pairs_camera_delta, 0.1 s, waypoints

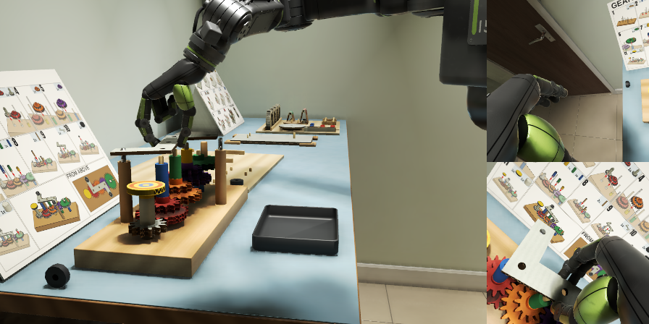R -126 -37 849, 3 98 20, -100 2 3, 27, tips 15 26 124, 23 67 126, 6 67 125, -10 43 56, -22 42 51. L 32 -280 543, 0 98 20, 93 -8 35, 96, tips 15 12 123, 21 -106 124, 4 -106 125, -13 -107 122, -28 -104 102. Base. Camera 1108, 0 -98 -20

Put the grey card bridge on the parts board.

R: position x=+0 y=-6 z=+0 rotation rx=+0.0 ry=-0.3 rz=+1.4 grip=-15 thumb thumb_x=+1 thumb_y=+20 thumb_z=-5 index index_x=-1 index_y=-11 index_z=-2 middle middle_x=+0 middle_y=-10 middle_z=-3 ring ring_x=+0 ring_y=+0 ring_z=+0 little little_x=+1 little_y=-1 little_z=+0 | L: position x=+0 y=+0 z=-1 rotation rx=+0.0 ry=+0.0 rz=+0.1 | base forward=+0 left=+0 turn_left=+0.0
